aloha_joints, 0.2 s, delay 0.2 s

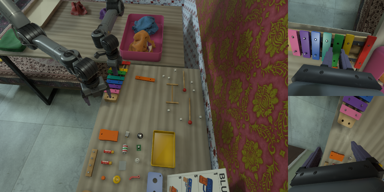R joints 28 -15 -26 66 0 -97 29, 533 31 945, 0 0 -100, 0 100 0, 94. L joints -7 13 -34 106 64 -97 29, 327 178 863, 0 0 -100, -84 54 0, 24. Torso joints 568. Base. Camera 1015 59 1618, -50 22 -84, 41 91 0
[-0.119, 0.230, -0.597, 1.858, 1.114, -1.700, 0.513, 0.25, 0.491, -0.260, -0.447, 1.150, -0.001, -1.701, 0.514, 1.00, 0.568, 0.000, 0.000, 0.000]

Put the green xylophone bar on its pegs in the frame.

[-0.128, 0.206, -0.578, 1.841, 1.111, -1.677, 0.491, 0.00, 0.491, -0.260, -0.448, 1.150, -0.001, -1.701, 0.514, 1.00, 0.568, 0.000, 0.000, 0.000]
